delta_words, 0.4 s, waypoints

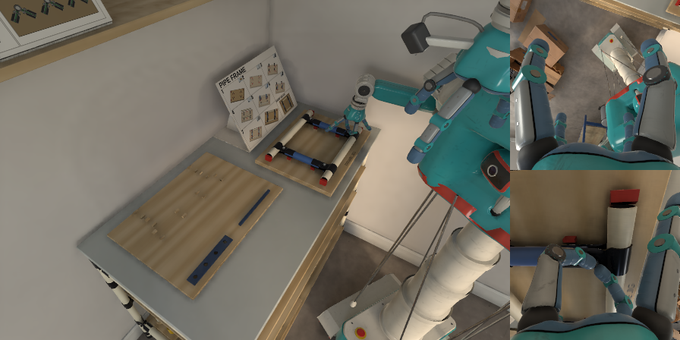R 392 765 1016, -6 100 4, 15 5 -99, 3, tips 0 -8 110, 92 0 112, 0 8 110, -96 0 108. L 249 225 290, 0 100 0, -45 0 89, 126, tips 0 73 123, 73 0 123, 0 -73 123, -73 0 123. Base. Camera 1616, 0 70 72, 100 0 0

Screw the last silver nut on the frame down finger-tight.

R down 2 tipnear 4 cw 54 tipleft 2 open 4t500499502i504500496m500502502r501500500 L left 1 away 1 tipaway 0 B500500500
